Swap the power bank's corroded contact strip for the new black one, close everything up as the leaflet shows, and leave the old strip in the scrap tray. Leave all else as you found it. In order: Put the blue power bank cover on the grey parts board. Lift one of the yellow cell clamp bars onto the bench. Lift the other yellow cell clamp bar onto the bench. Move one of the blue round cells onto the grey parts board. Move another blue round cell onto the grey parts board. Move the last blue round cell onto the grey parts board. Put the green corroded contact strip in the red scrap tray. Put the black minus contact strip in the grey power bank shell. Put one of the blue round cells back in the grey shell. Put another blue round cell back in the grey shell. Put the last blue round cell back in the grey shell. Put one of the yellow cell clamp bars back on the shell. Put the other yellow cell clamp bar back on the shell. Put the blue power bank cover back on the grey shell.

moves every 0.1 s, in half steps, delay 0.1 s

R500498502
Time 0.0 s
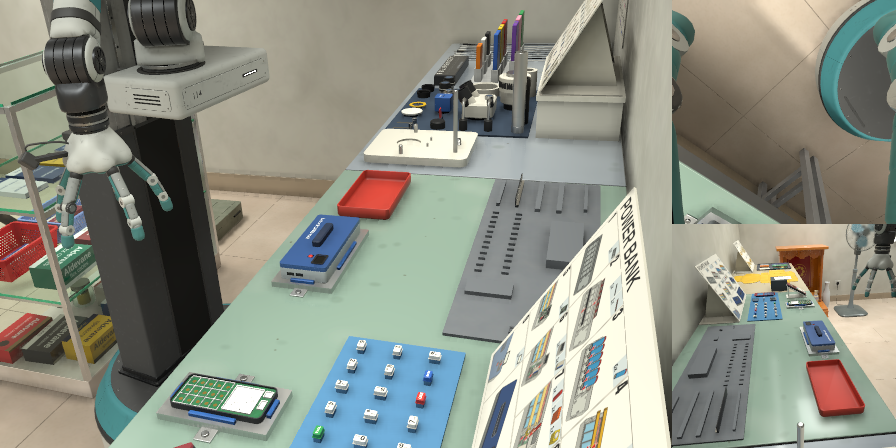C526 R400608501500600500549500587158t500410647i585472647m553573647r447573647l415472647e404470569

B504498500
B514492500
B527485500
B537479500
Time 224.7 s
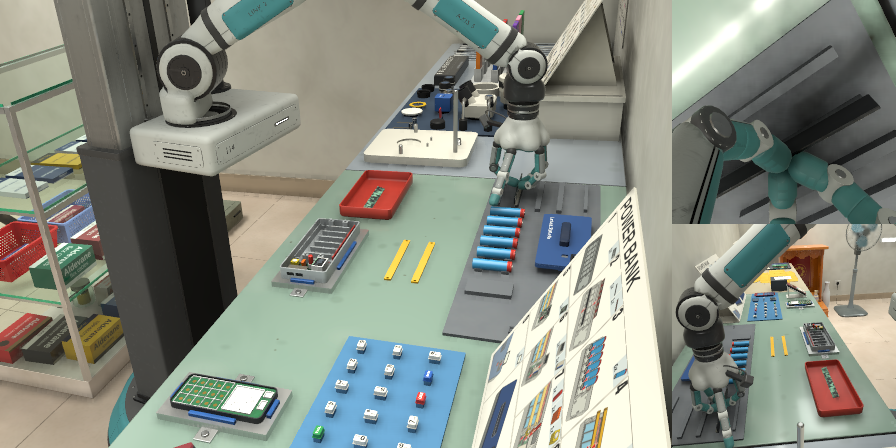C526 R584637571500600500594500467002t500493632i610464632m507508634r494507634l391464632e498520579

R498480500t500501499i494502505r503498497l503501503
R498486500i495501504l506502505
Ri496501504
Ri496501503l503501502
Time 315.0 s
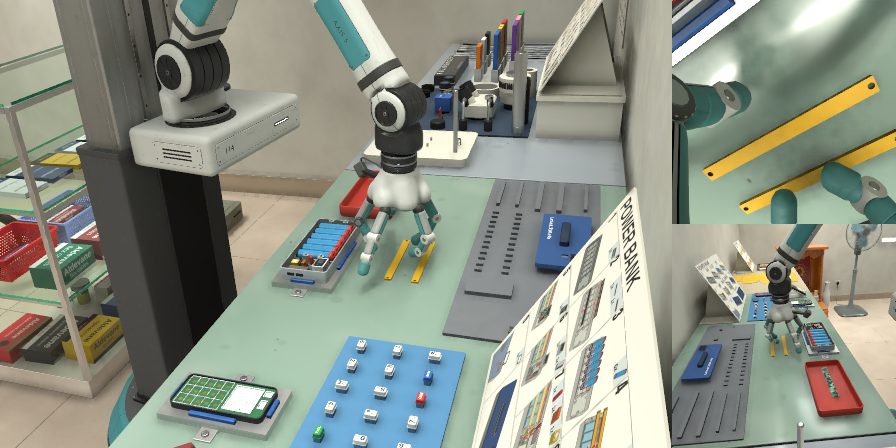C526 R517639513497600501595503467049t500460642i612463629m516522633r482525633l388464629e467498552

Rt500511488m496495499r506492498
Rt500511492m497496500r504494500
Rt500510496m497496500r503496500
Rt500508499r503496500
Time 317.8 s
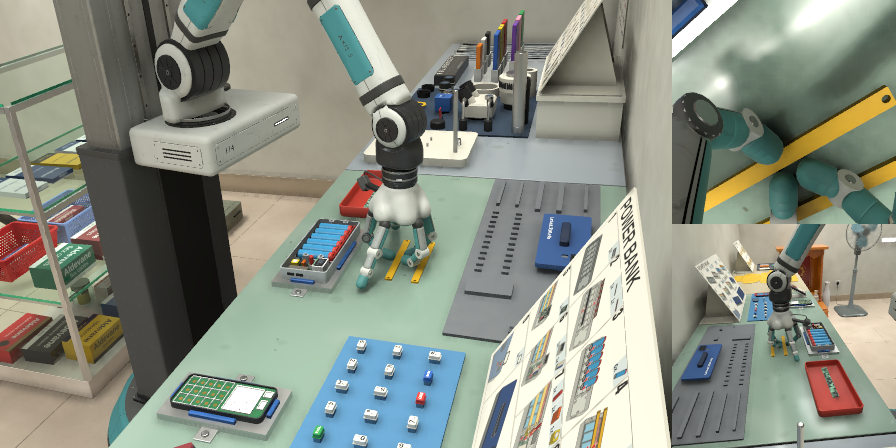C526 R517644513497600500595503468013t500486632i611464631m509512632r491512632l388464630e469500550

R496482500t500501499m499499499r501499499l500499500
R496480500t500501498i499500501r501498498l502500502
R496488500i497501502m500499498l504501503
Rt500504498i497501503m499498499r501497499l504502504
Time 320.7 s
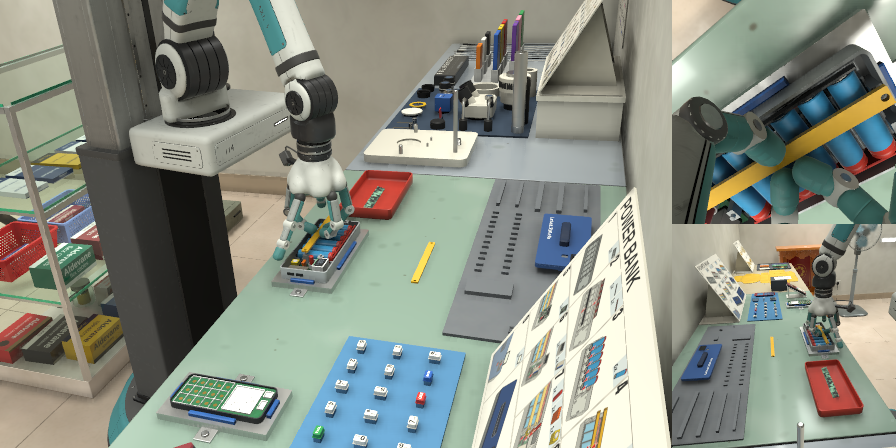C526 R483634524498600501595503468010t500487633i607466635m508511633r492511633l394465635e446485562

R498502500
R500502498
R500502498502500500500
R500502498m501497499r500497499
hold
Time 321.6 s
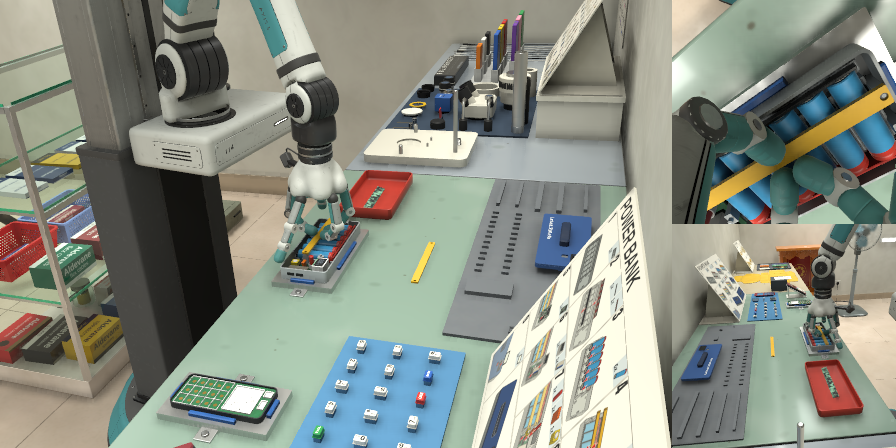C526 R483635524498600502595503468010t500487633i607466635m508511633r493511634l394465635e447486561

hold
R498502500
R498502500
R498502498
hold
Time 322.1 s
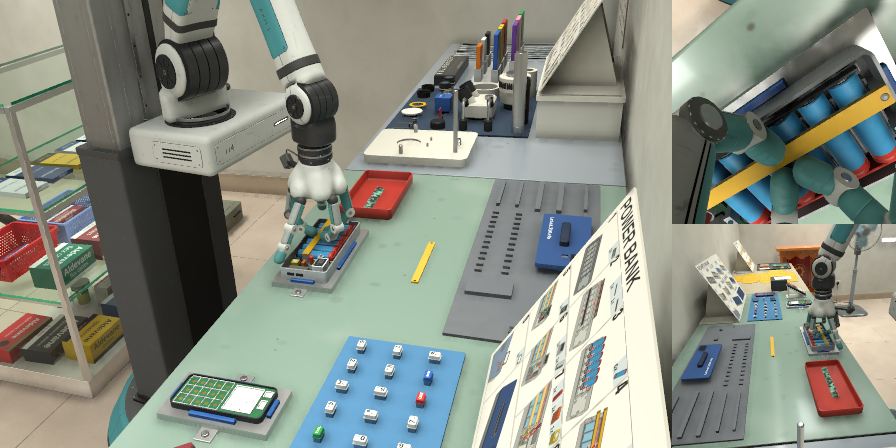C526 R483635524498600502595503468010t500487633i607466635m508511633r493511633l394465635e447486561

hold
R498504498
R498506498t500503498m500498499
Rt500501500m500499500r500499500
Rt500500501m501500500r499500500
R498506500t500499500m501501500r499501500
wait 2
Rt500496501m502502500r498502500
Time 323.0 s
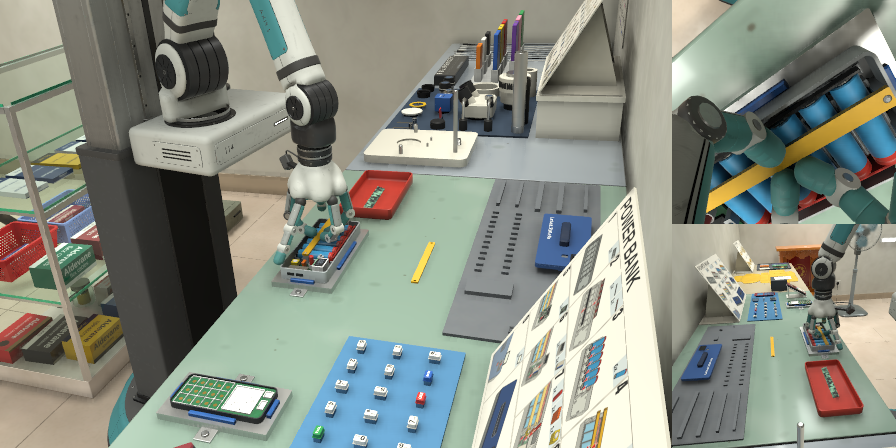C526 R483636524498600502595503468012t500487632i607466635m509512633r492512633l394465635e448486561

Rt500495502m502504501r497504501
Rt500495502m503504501
Rt500498500m503504501r496504502
Rt500499500m503505502r496505502
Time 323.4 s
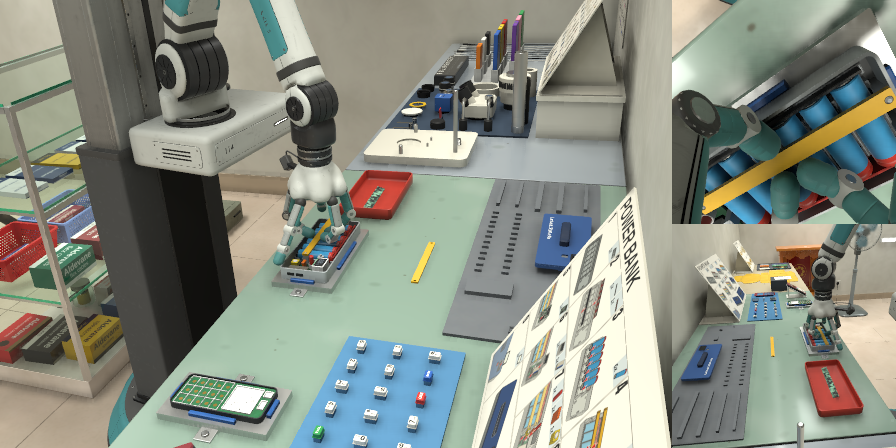C526 R483636524498600502595503468019t500482634i607466635m511514632r491513632l394465635e448486561

Rt500499499i503499497m503505501r495505502l498500499
R498500500i504498496l495499496
R498498500t500500499
R498496500i506498494l495499495
R498492498i507498494m500499501
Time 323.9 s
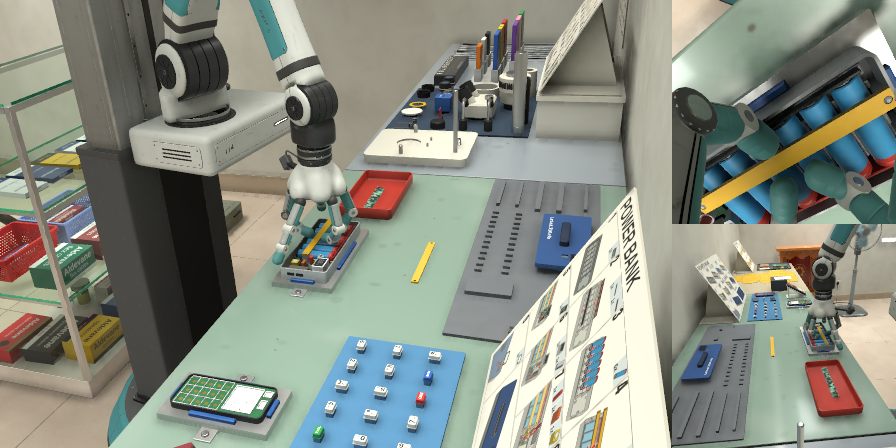C526 R483636524498600502595503468026t500481633i607465634m513518633r487517633l389464631e447486561

R498490498i505498495m498497500r500500501
R498492500i503499498r502498499
Ri503499497r502497499
R498498500
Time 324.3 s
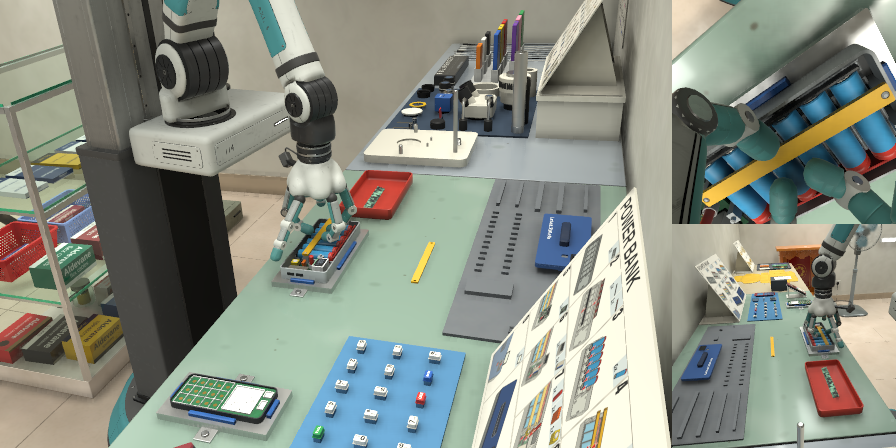C526 R482634524498600502595503468023t500481632i611464631m511515633r488516633l388464629e446485562

hold
R498496500r501499500
R498486500
R502474498
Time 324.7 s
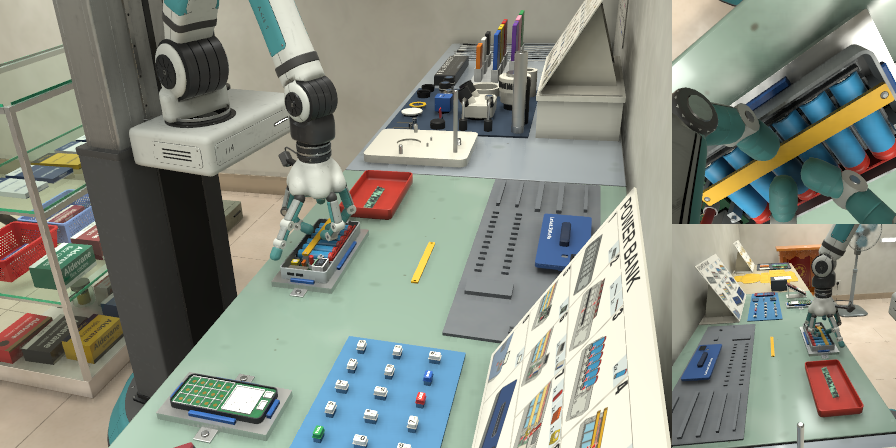C526 R482634524498600502595503468021t500481632i613463629m511515633r489515633l388464629e445485563

R517466493
R539466485
R562480479498500500500
R580494473
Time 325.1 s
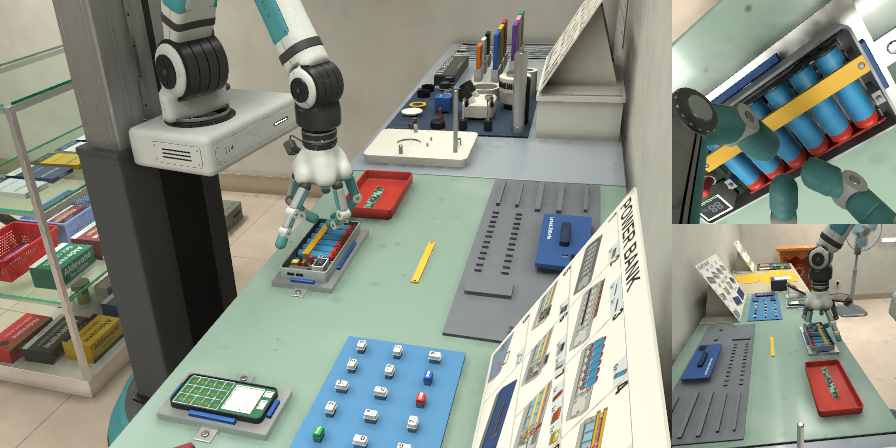C526 R491627521498600501595503468021t500482632i613463629m511515633r489515633l388464629e446485564

R588502470
R588504470
R588500472498500500500
R588498472
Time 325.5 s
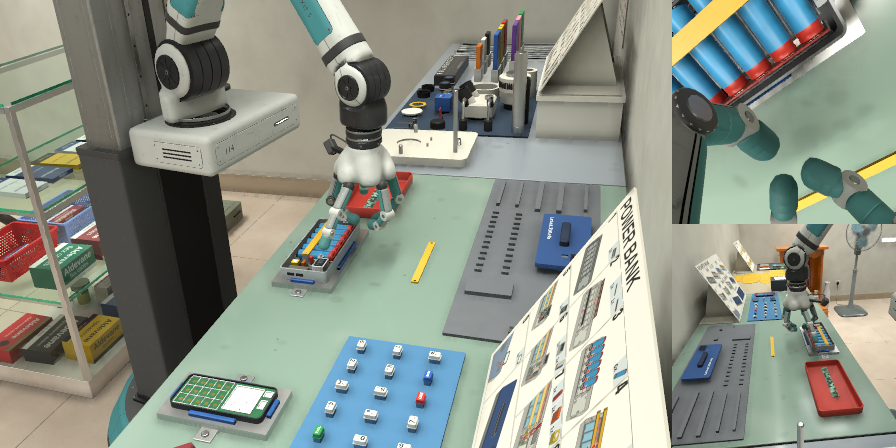C526 R509627516497600501595503468021t500482632i613463629m511515633r489515633l388464629e458491558

R582504475498500498500
R570514476
R547530484
R525544492
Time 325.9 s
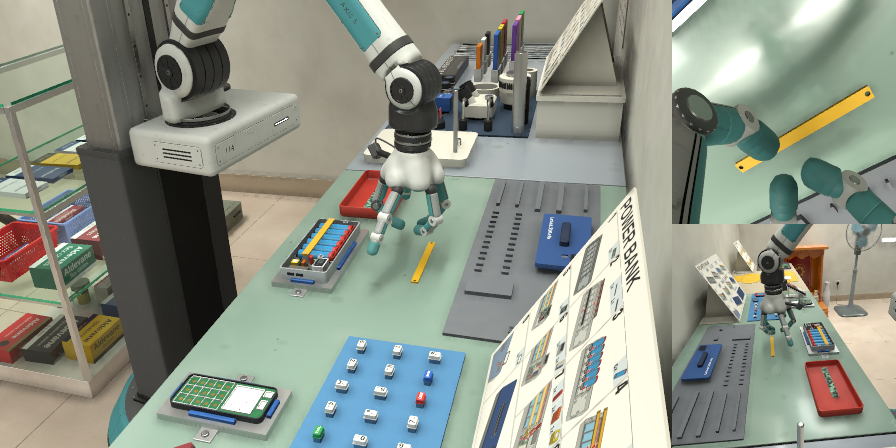C526 R526630510497600500595503468021t500482632i613463629m511515633r489515633l388464629e468498553

R510544495498502498500
R500534498
R496518500
hold
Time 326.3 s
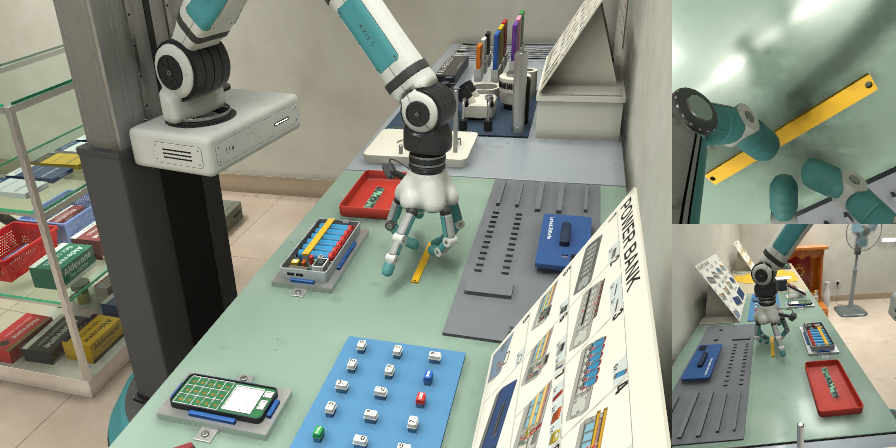C526 R528639509497600499594502467021t500482632i613463629m511515633r489515633l388464629e472503551

hold
R496508502
R494520502
R496522500
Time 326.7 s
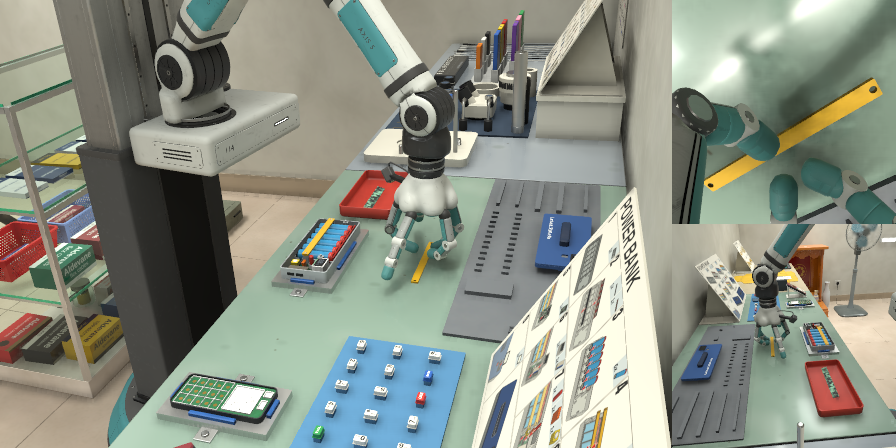C526 R528641510497600499594502467021t500482632i613463629m511515633r489515633l388464629e473503550

R500516498
R500510498
R498506498
hold
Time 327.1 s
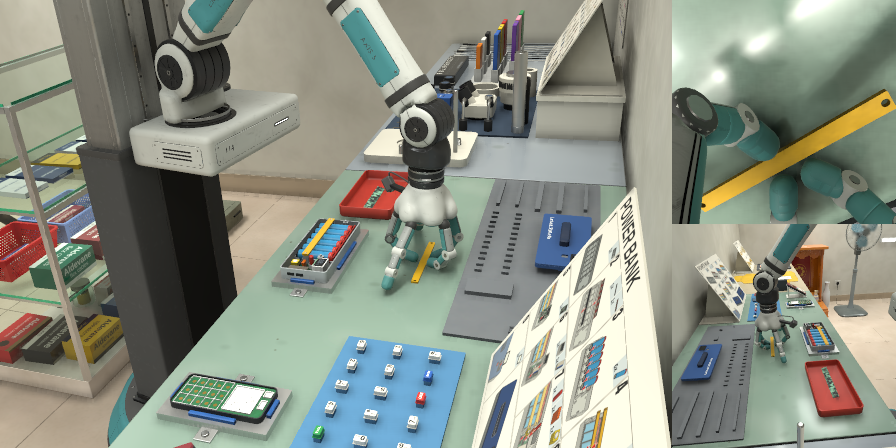C526 R528644509498600499594502467020t500482632i613463629m511514632r490514632l388464629e474505549

R496504500r500501500
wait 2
Rt500503500m498498501r502498501
Rt500505500m497497501r503497501
R496500500
R496496500t500505501m497497501r503496501
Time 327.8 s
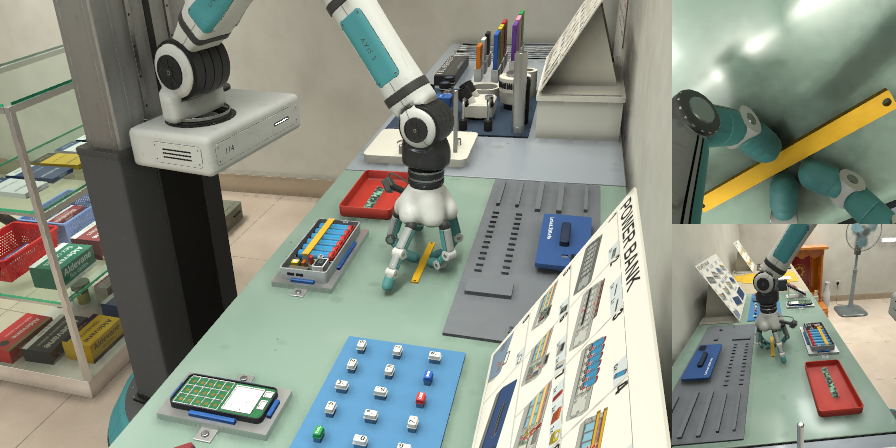C526 R528644509498600499594502467014t500485632i613463629m509512632r491512632l388464629e474505549

R496490500t500504500m497497500r502497500
R498482500t500501499i498501502m499499499r501498499l501500501
R498480500t500501497i495502505r501498497l503501503
Ri494502505m500499498l504501503
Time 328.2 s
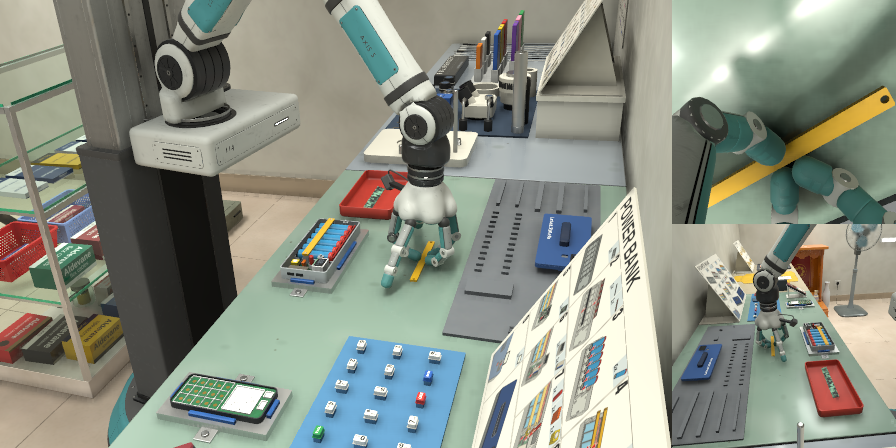C526 R528641509497600499594502467010t500487633i612464630m508511633r493511633l388464630e473503550

Rt500503498i494502505m499498499r501497498l505502504
Ri497501503l505502504
Ri496501503
R498484500
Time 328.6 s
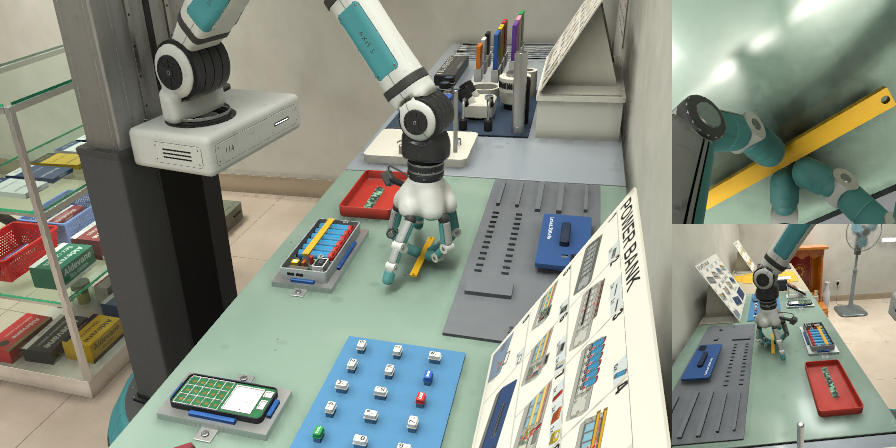C526 R528641509497600499594502467010t500487633i606466635m508511633r493511633l394466634e473503550

R498460498i498501501l503501502
R486442501i498501501l503501502
R467438509
R445452519
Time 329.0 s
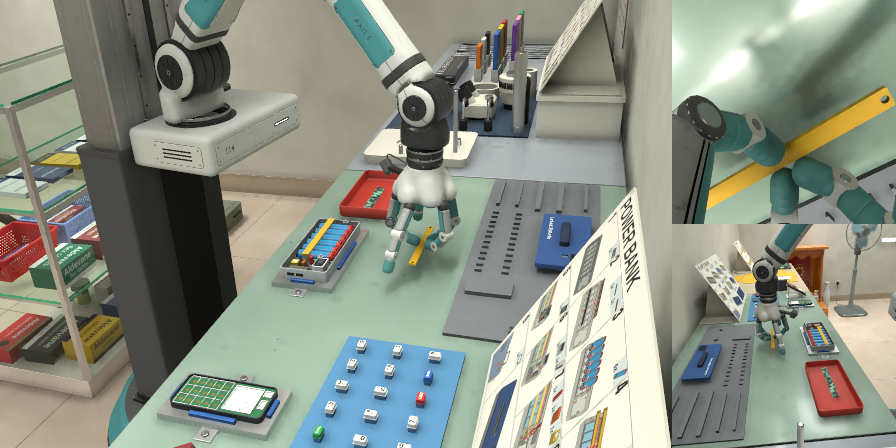C526 R526632510497600499594502467010t500487633i603467637m508511633r493511633l396467636e466497554

R428476528
R416492531
R410498532
R412500530
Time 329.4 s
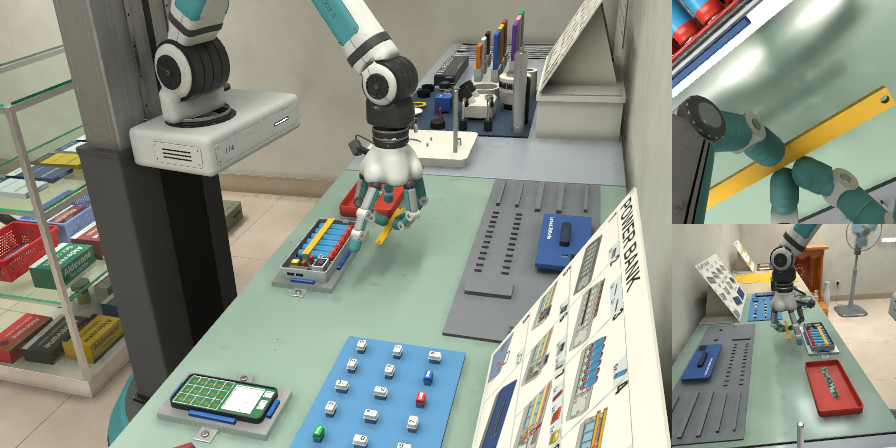C526 R510627516498600499594502467010t500487633i602467637m507511633r493511633l397467636e455489560

R420500529
R434506524
R447514519
R463520511
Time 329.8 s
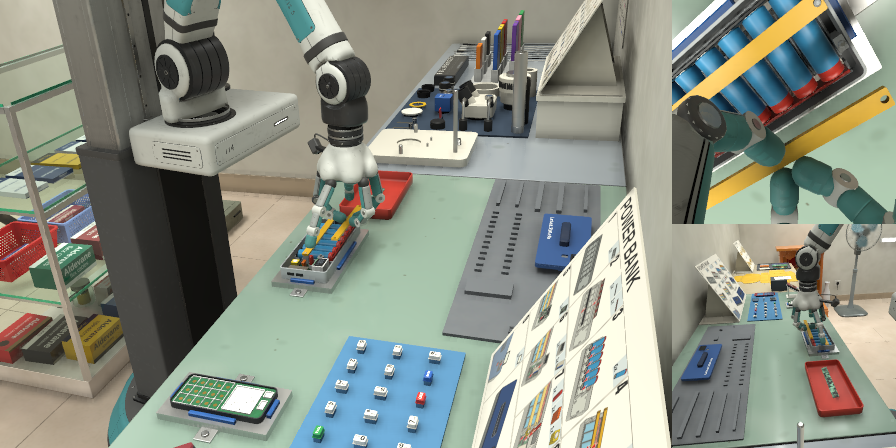C526 R493628521498600499594502467010t500487633i602467637m507511633r493511633l397467636e448485564

R480524506500500502500
R490520501
Ri499500501m500497498l501500501
hold
